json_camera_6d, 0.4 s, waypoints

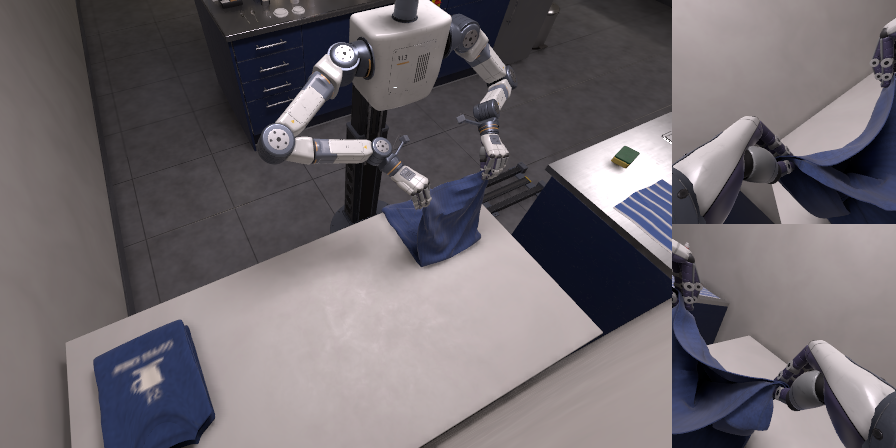R 288 -76 1176, 43 68 59, 61 26 -75, 1, tips 15 34 126, 21 49 125, 3 51 126, -12 47 122, -28 49 110. L 507 -165 1239, -8 89 44, -18 -45 87, 0, tips 14 -38 125, 20 -51 126, 4 -50 125, -13 -47 122, -28 -49 109. Base. Camera 1183, 0 -59 -81
{"right": {"position": [0.288, -0.076, 1.176], "rotation": [0.667, -0.679, 0.305, 0.610, 0.264, -0.747], "gripper": 0.001, "thumb": [0.015, 0.034, 0.126], "index": [0.021, 0.049, 0.125], "middle": [0.003, 0.051, 0.126], "ring": [-0.012, 0.047, 0.122], "little": [-0.028, 0.049, 0.110]}, "left": {"position": [0.507, -0.165, 1.239], "rotation": [-0.980, 0.013, -0.200, -0.185, -0.448, 0.875], "gripper": 0.000, "thumb": [0.014, -0.038, 0.125], "index": [0.020, -0.051, 0.126], "middle": [0.004, -0.050, 0.125], "ring": [-0.013, -0.047, 0.122], "little": [-0.028, -0.049, 0.109]}, "base": [0.000, 0.000, 0.000]}

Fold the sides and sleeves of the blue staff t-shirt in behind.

{"right": {"position": [0.265, -0.094, 1.225], "rotation": [0.663, -0.667, 0.340, 0.584, 0.176, -0.792], "gripper": 0.000, "thumb": [0.017, 0.055, 0.119], "index": [0.020, 0.040, 0.121], "middle": [0.004, 0.047, 0.123], "ring": [-0.012, 0.048, 0.122], "little": [-0.028, 0.050, 0.110]}, "left": {"position": [0.484, -0.184, 1.287], "rotation": [-0.986, 0.023, -0.164, -0.161, -0.358, 0.920], "gripper": 0.000, "thumb": [0.017, -0.057, 0.119], "index": [0.020, -0.040, 0.122], "middle": [0.004, -0.047, 0.123], "ring": [-0.013, -0.046, 0.122], "little": [-0.028, -0.049, 0.109]}, "base": [0.000, 0.000, 0.000]}
